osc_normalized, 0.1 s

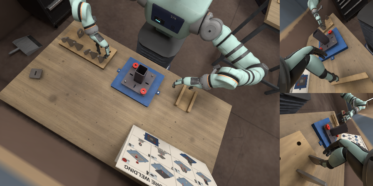R 482 -202 80, 31 0 -95, 0 100 0, 20, tips 13 24 104, 18 56 105, 3 58 105. L 436 251 118, 0 0 -100, -34 94 0, 70, tips 13 2 105, 18 -81 106, 3 -81 105. Base. Camera 771 111 690, -32 -5 -95, -49 87 12

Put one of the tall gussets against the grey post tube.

[0.007, -0.001, -0.044, 0.000, 0.000, 0.000, 0.67, 0.002, 0.057, -0.015, 0.000, -0.036, -0.009, 0.000, -0.015, -0.009, 0.000, 0.000, 0.000, 0.000, 0.000, 0.000, -0.74, 0.000, 0.000, 0.000, 0.000, 0.000, 0.000, 0.000, 0.000, 0.000, 0.000, 0.000, 0.000]
